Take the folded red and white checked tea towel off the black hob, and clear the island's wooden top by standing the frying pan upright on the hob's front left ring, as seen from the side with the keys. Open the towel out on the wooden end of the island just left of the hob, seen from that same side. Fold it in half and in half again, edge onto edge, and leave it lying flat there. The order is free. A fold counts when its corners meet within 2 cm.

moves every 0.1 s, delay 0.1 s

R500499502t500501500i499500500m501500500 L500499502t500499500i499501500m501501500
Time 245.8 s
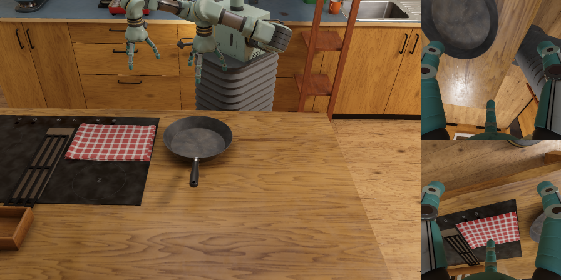C537 R425679633500600500569500428142t500418647i571541647m429541647e420636701 L496669586500600500431500572142t500582647i571459647m429459647e563632582

R501499502499495500500t500509500i492496500m508496500 L497503493499496502500t500491500i492505500m508505500
R501500502498488501500t500512500i490494500m510494500 L491509478498489506500t500488500i490506500m510506500
R501501503497482502500t500511500i491494500m509494500 L486515464497483510500t500489500i490505500m510505500
R501503503497479502500t500508499i491495499m509495499 L483519458497481512500t500492500i491505500m510505500
R501503503497479502500t500506500i491495500m509495500 L483519457496480512500t500494500i490505500m510505500
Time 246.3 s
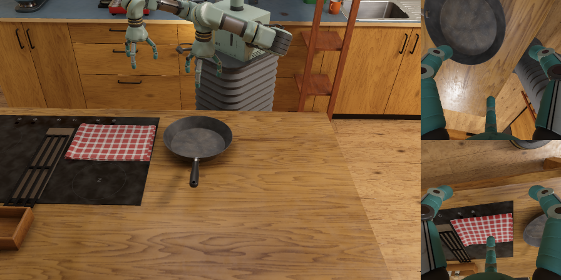C537 R425680633499600498579500438122t500431647i560534647m440534647e419636702 L492673578493600498422496563122t500569647i560465647m440465647e563636580

R501502503497479502500t500505500i491495500m509495500 L483519458496480512500t500495500i490506500m509506500
R500501503496479502500t500506500i490494500m510494500 L483518458496480511500t500495500i491506500m509506500
R500501503496478502500t500507500i490494500m510494500 L482519459496480511500t500493500i490506500m510506500
R500502503496478502500t500508500i490494500m510494500 L482519458496480512500t500492500i490506500m510506500
R501503503497478502500t500508500i490494500m510494500 L482519459496480512500t500491500i490506500m510506500
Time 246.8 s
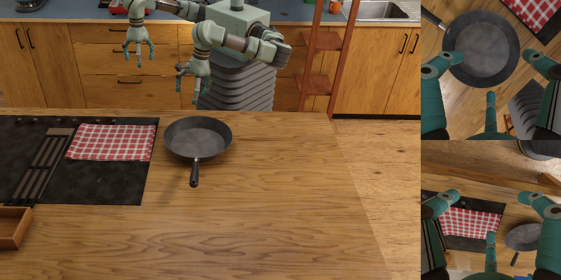C537 R425681633498600492594500467093t500441647i545526647m455526647e417637706 L484682559478597488409484537093t500559647i545474647m455474647e563646576

R501503503497479502500t500508500i496498500m504498500 L483519458496480512500t500492500i490506500m510506500
R501502503497479502500t500508500i496497500m504497500 L483519458496480511500t500492500i489506500m511506500
R500502503496479502500t500508500 L482519459496480512500t500492500i489506500m511506500
R500502503496479502500t500503500i494496499m506496499 L482518459496480512500t500489500i495503500m505503500
R500503504497479502500t500515497i478488494m522488494 L482518459496480512500t500488500i495503500m505503500
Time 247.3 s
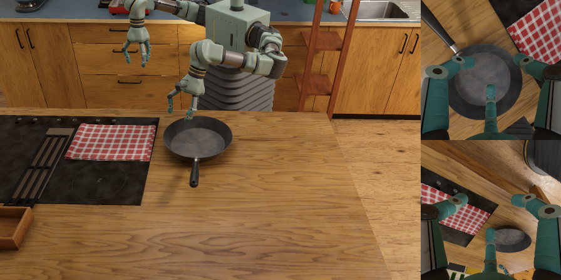C537 R425683633498599487600502498072t500453647i537521647m462521647e415638709 L476691539467591475405469510061t500546647i530483647m470483647e561656575

R501502503497479503500t500503499i496498499m504498499 L482518459496480511500t500487500
R501502503497478503500t500501500i505503501m495503501 L482519459496480511500t500496499i494504498m506504498
R502502502497479504500 L482519459495480512500t500486495i480511491m520511491
R501502503497479504500t500499501i507504501m493504501 L482519459495480512500t500495499i495502499m505503499
R502502502497479505500 L481519460495481512500t500486496i487507495m513507495
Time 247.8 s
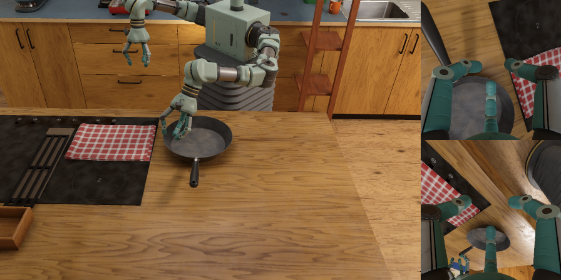C537 R425684634498598482595507530065t500458646i534520646m466520646e413640713 L468699520462583460413453484029t500529644i517490643m483490643e553665575

R502502502496479505500 L483520462496482510500t500503502i511494504m489494504
R502502502496479506500 L486522467497484509500
R502502502496480506500 L491524474497487507500i511494504
R502502502497479506500 L494527481497490506500
R503503502497479506500 L499529488
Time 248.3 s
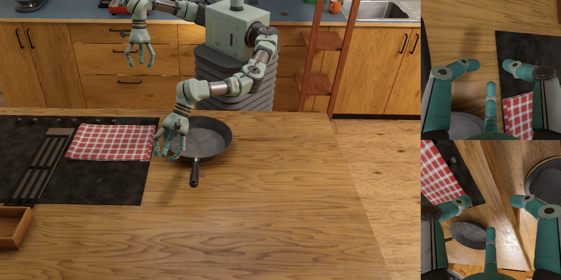C537 R426686634497597476580517557068t500458647i536521646m464521646e411641716 L462709504463576447427441467042t500530646i525486646m475486646e541673577

R503503502497479506500 L503530493499496502500
R503503502497480506500 L509529496500498500500
R502502502497480505500 L514525497500499498500
R502502502497479505500 L521520496501499497500
R502503502497479505500 L526514495502499496500
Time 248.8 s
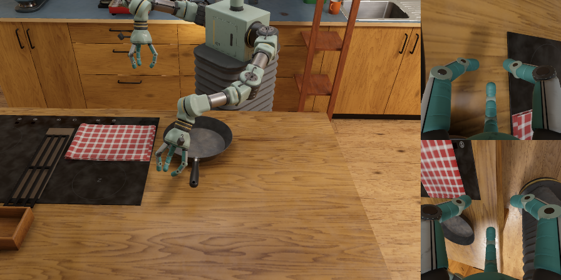C537 R427687634497596471557526578068t500458647i536521646m464521646e410642718 L464722500465575444429440464044t500530646i525485647m474485646e539680578

R503503502497479506500 L531509495503499495500
R503503502497480507500 L536504494504499494500
R503502502497480507500 L542502495505499493500
R503502501497480508500 L547501495507499492500
R504502501497480508500 L551501498509499492500i501499500
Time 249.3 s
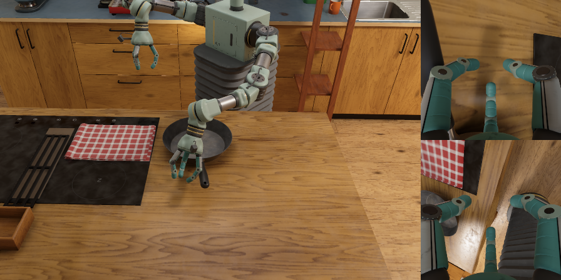C537 R427689634498594466527534590068t500458647i536521646m464521646e409644721 L479727497472581448425448459043t500530646i525486647m474485646e546681576

R504502501497480509500 L554500500510499491500i501498500
R504502502497480509500 L556499504512499491500
R504503502497480509500 L557498507513499491500
R504503502497481509500 L556498512515499491500e516493498
R504503502497481509500 L556498516516500491500
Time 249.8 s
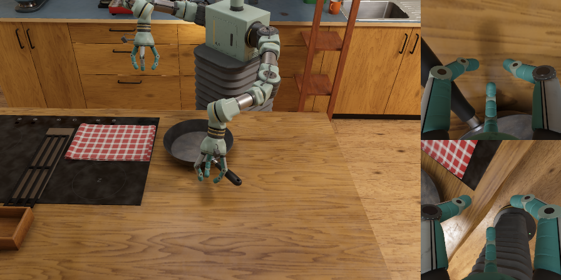C537 R429690634497592461494539592068t500458647i536521646m464521646e408645723 L502727497484591462420466451044t500530646i526486647m474485646e557676574

R504502502496481509500 L555498520517500492500
R504502502497480509500 L555498523518500492500
R504503502497480509500 L552498528517500493500
R504503502497480509500 L549497532516500494500i500501500m501498500
R504503502497481509500 L548498535514500495500
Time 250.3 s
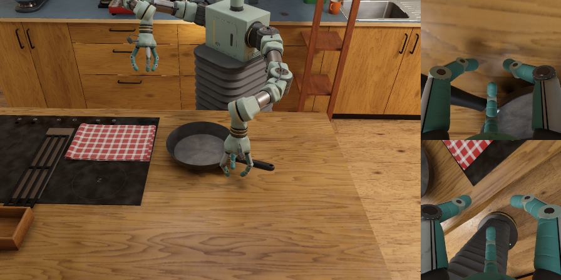C537 R431692634497590456462540584068t500458647i536521646m464521646e407646725 L526728507496599486417489445044t500530646i526484647m473487646e568673573

R504502502496481509500 L546498538512500496500m501496501
R504502502497481509500 L544498541508500498500
R503502502497480509500 L541498544
R503502502498485507500 L532499537m499497501
R502501502498491504500 L518499523
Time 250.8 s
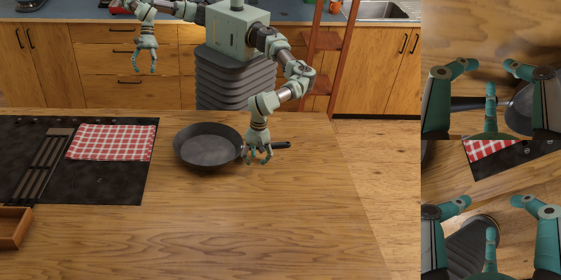C537 R432693634498587451435536567068t500458647i536521646m464521646e406647727 L545727524500600500417499444043t500530646i526485647m476486647e591672576

Lm498497500
R499499501 Lm497497500
hold
hold
hold
